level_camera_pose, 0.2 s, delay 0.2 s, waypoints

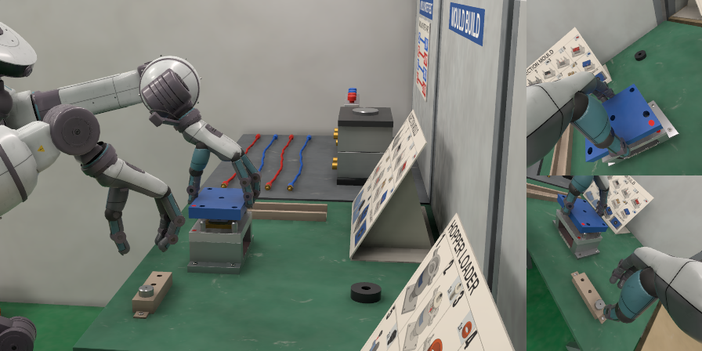R -221 451 1275, 1 100 1, 92 -1 38, 49, tips 21 23 153, 34 92 154, 9 92 155. L -94 446 1543, 1 100 0, -99 1 13, 104, tips 21 3 154, 34 -121 155, 9 -121 155. Camera 1381, 0 25 97, 100 1 0
R445613569501600501592499538049t500500500i500500500m500500500 L477611636501600500401501513104t500500500i500500500m500500500

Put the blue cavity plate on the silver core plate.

R445613569500600500592499539049m500500499 L476612635501600500401501513090t500469501i499516502m500517500
